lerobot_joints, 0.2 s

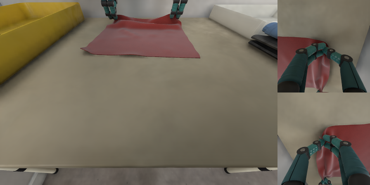R joints 98 40 -54 67 74 -98 -131, 627 -132 46, 0 0 -100, -100 9 0, 0, tips 0 -5 146, 12 6 147, -12 7 147. L joints 104 31 -58 47 75 -95 -150, 658 102 33, -2 0 -100, 99 -11 -2, 0, tips 0 5 143, 12 -3 144, -12 -7 145. Torso joints 383. Base. Head 0 49. Camera 173 0 124, 66 0 -75, 0 -100 0
{"right_j1.pos": 98.4, "right_j2.pos": 40.2, "right_j3.pos": -54.4, "right_j4.pos": 66.6, "right_j5.pos": 74.4, "right_j6.pos": -98.1, "right_j7.pos": -130.8, "right_grip.pos": 0, "right_thumb_x.pos": 0.0, "right_thumb_y.pos": -5.3, "right_thumb_z.pos": 146.4, "right_index_x.pos": 11.5, "right_index_y.pos": 5.8, "right_index_z.pos": 146.8, "right_middle_x.pos": -11.5, "right_middle_y.pos": 6.8, "right_middle_z.pos": 147.2, "left_j1.pos": 104.0, "left_j2.pos": 30.5, "left_j3.pos": -58.2, "left_j4.pos": 46.9, "left_j5.pos": 74.8, "left_j6.pos": -94.5, "left_j7.pos": -149.7, "left_grip.pos": 0, "left_thumb_x.pos": 0.0, "left_thumb_y.pos": 4.7, "left_thumb_z.pos": 142.9, "left_index_x.pos": 11.5, "left_index_y.pos": -2.9, "left_index_z.pos": 143.6, "left_middle_x.pos": -11.5, "left_middle_y.pos": -7.1, "left_middle_z.pos": 144.7, "t1.pos": 383.1, "forward.pos": 0.0, "left.pos": 0.0, "turn_left.pos": 0.0, "pan.pos": 0.1, "tilt.pos": 48.7}

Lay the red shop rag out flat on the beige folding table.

{"right_j1.pos": 98.4, "right_j2.pos": 40.2, "right_j3.pos": -54.4, "right_j4.pos": 66.5, "right_j5.pos": 74.4, "right_j6.pos": -98.1, "right_j7.pos": -130.8, "right_grip.pos": 0, "right_thumb_x.pos": 0.0, "right_thumb_y.pos": 11.9, "right_thumb_z.pos": 137.4, "right_index_x.pos": 11.5, "right_index_y.pos": -5.6, "right_index_z.pos": 141.4, "right_middle_x.pos": -11.5, "right_middle_y.pos": -6.7, "right_middle_z.pos": 141.3, "left_j1.pos": 103.8, "left_j2.pos": 31.6, "left_j3.pos": -57.9, "left_j4.pos": 49.3, "left_j5.pos": 74.8, "left_j6.pos": -95.0, "left_j7.pos": -148.5, "left_grip.pos": 0, "left_thumb_x.pos": 0.0, "left_thumb_y.pos": -10.3, "left_thumb_z.pos": 134.9, "left_index_x.pos": 11.5, "left_index_y.pos": 6.1, "left_index_z.pos": 139.1, "left_middle_x.pos": -11.5, "left_middle_y.pos": 6.0, "left_middle_z.pos": 139.7, "t1.pos": 383.1, "forward.pos": 0.0, "left.pos": 0.0, "turn_left.pos": 0.0, "pan.pos": 0.1, "tilt.pos": 48.7}
